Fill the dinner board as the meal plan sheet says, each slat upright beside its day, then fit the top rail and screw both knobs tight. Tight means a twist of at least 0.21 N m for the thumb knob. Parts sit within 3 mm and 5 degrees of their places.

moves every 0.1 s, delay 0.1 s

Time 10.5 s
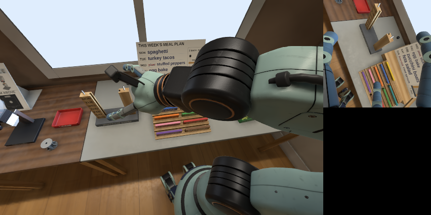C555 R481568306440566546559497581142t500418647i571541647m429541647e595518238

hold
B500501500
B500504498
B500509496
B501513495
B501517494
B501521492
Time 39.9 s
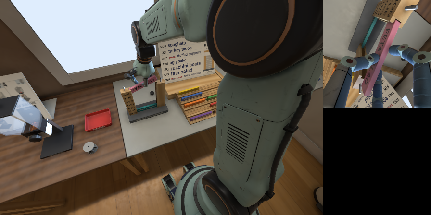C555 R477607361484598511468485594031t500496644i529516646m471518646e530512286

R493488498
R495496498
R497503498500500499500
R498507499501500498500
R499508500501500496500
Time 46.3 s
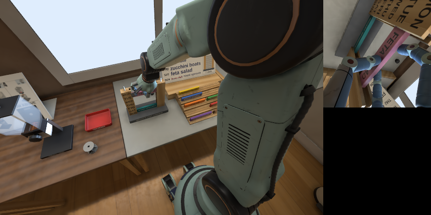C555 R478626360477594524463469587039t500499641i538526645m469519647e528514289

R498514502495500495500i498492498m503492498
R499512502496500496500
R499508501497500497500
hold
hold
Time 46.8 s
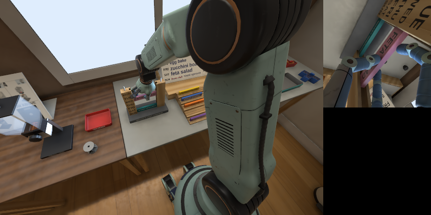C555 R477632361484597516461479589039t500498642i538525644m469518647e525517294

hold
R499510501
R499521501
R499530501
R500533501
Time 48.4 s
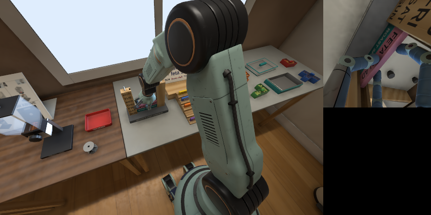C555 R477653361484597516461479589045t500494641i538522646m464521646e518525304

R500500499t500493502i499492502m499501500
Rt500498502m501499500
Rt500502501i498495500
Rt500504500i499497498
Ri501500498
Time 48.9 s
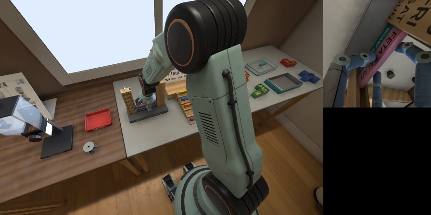C555 R477653361484597517461478590048t500490643i537520648m462522646e518525304

Ri503502498m501500500
Ri503502498
Ri502501498
R500498500i500499499
R500492500502502499500i497497501
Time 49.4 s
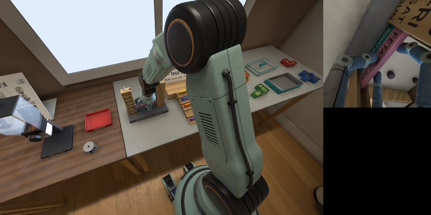C555 R477653361484597516461479589049t500491643i540523645m463522646e518525304

R502484498505505497500i497496502
R506481485505506496500i497496502
R512482473504505497500t500498502i499499501
R522487469502503498500t500497503i500501500
R534493473t500496503
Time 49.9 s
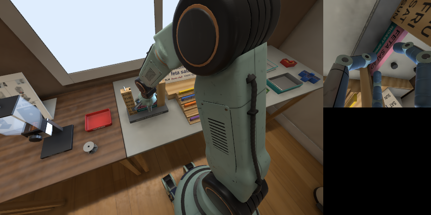C555 R485644350491597525467474591048t500489645i537520647m463522646e523517293

R544498490
R550501508500500500500
R553502516i500501500
R554502517
R553502516501500499500
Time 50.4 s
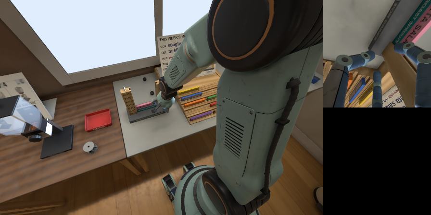C555 R512645355490596525467473591050t500487646i537521647m463522646e533513291

R553502517
R553502517
R553502516
R553503516
R553503516501500499500
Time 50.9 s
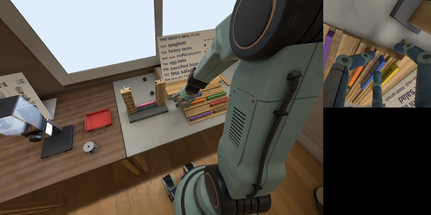C555 R538646363490596525467473590050t500487646i537522647m463522646e542515296

R554502516
R553502515
R552502515
R553502516
R553502516
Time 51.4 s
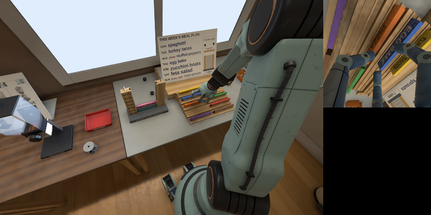C555 R569647372490596526467472590050t500487646i537522647m463522646e553519304

R552502516501500499500
R550502515
R547502513
R536502510
R524501507501501500500
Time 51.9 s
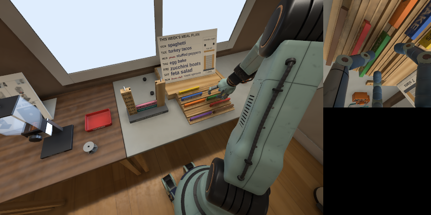C555 R591648379490596526467472590050t500487646i537522647m463522646e565525311

R512500504
hold
hold
hold
hold
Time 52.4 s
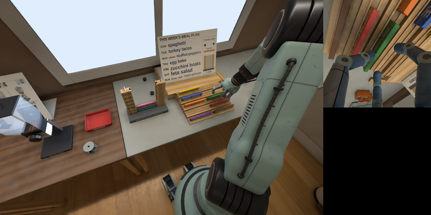C555 R594648380490596527468471590050t500487646i537522647m463522646e567526311

R500506505
R501513509
R501517510
R501518507
R501516503
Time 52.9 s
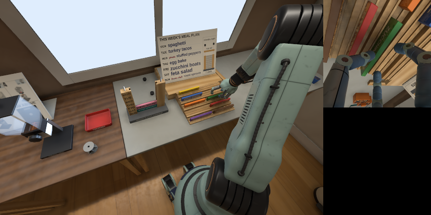C555 R595654384490596527467471590050t500487646i537522647m463522646e569531316

R500513501
R500508500
hold
hold
hold
Rt500513494i494496500m506496500
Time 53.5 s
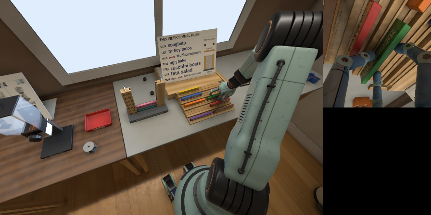C555 R595658384490596527467471590050t500487646i537522647m463522646e570533318

Rt500514493
Rt500513494
Rt500511494i496497499m504496500
Rt500510495i494494498m506493499
Ri493491498m506491499
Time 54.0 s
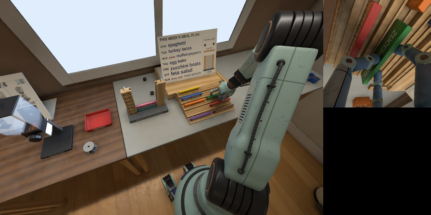C555 R595658384490596527468471590037t500498642i533521647m467521647e570533318

Ri493489497m506489498
Ri494487497m506487497
hold
hold
R500489501
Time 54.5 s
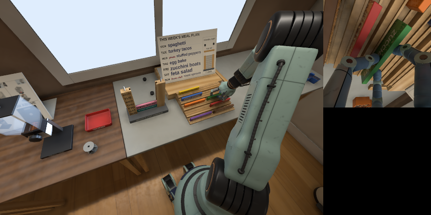C555 R595658384490596527468471590036t500496643i532519647m468519647e570533318

R499477500
R495465498
R487459496
R474463493
R461473489
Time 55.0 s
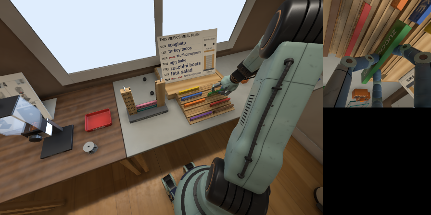C555 R591642383490596528468471590035t500496643i531518647m468518647e563523308

R454479487
R452482487499499500500
R452483486
R452483486
R452483486
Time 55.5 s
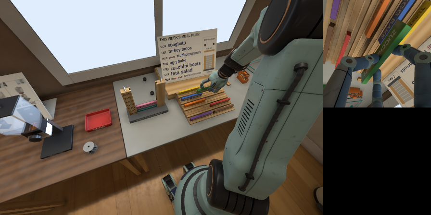C555 R566631375491596527467471590035t500496643i531518647m468518647e550514295

R451483486
R451482486
R452482487
R451483487
R452483486
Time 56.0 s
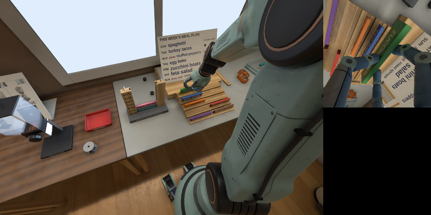C555 R537621367491596527467472590035t500496643i531518647m468518647e542508281

R452482486
R452483486499500501500
R451483486
R451483486
R451483486
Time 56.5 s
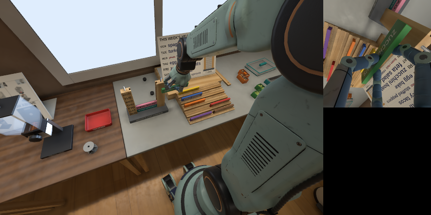C555 R511612359491596527467472590035t500496643i531518647m468518647e540506272

R451483487
R452484490
R454487495
R459493506
R464499515
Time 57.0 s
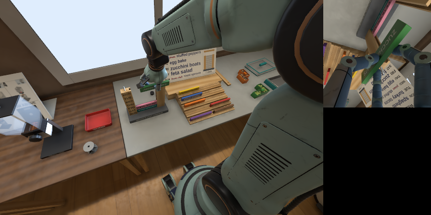C555 R486604356491596527467472590035t500496643i531518647m468518647e537507275

R475504516
R486505512
R494503506
hold
hold
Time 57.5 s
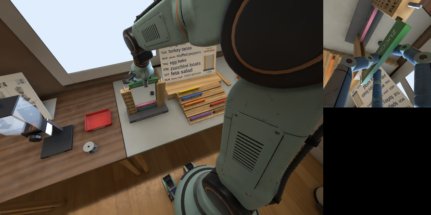C555 R479606361491596526467472590035t500496643i531518647m468518647e531510281

hold
R497500500496500499500
R495501501493500498500
R496504502495500498500
R499506501498500499500
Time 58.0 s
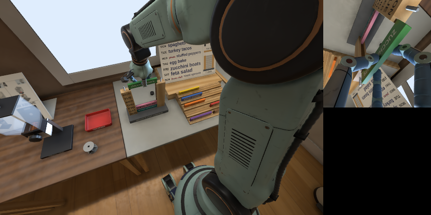C555 R477607361493598520466479592035t500496643i531518647m468518647e529511284

R500508500
R500508500
R500505500
hold
hold
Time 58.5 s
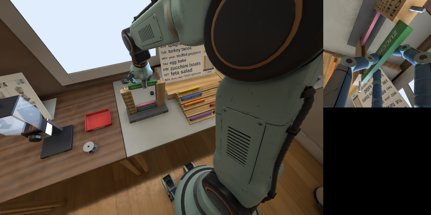C555 R477609361493598519466479592034t500496643i530518646m468518647e528512286

R499499500500500498500
R500497500501500496500
R500499500
R499502500501500498500
R499504500500500498500
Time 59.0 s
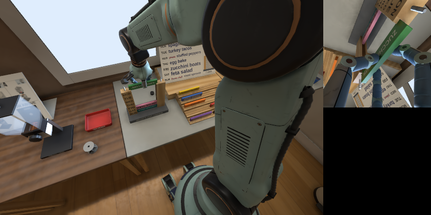C555 R478609361497598520466480592034t500496643i530518646m469518647e528512286

R499505500500500498500
hold
hold
hold
R500509500
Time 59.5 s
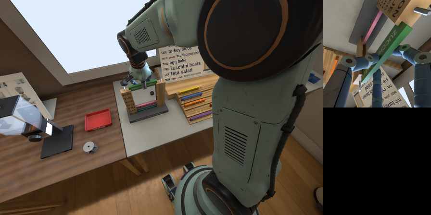C555 R477610361498598520465480592034t500496643i530518646m469518647e527513286

R500520500
R500528500
R500532500
R500534500
R500535500
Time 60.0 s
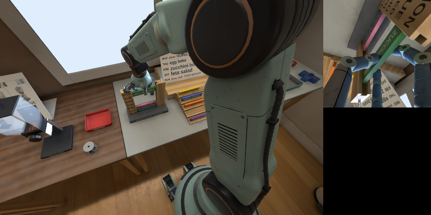C555 R477627361499598520465481592034t500496643i530518646m469518647e523516292

R500535500
R500534500
R500530500
R500526500
R500519500
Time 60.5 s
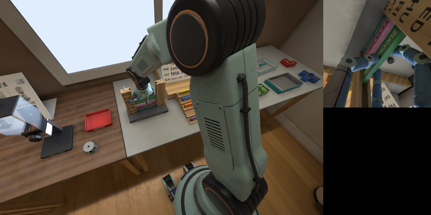C555 R478644361499598520465481592034t500495643i530518646m469518647e518522299

R500513500
R500506500
hold
hold
Rt500493500i507504500m493504500
Rt500494499i508504500m492504500
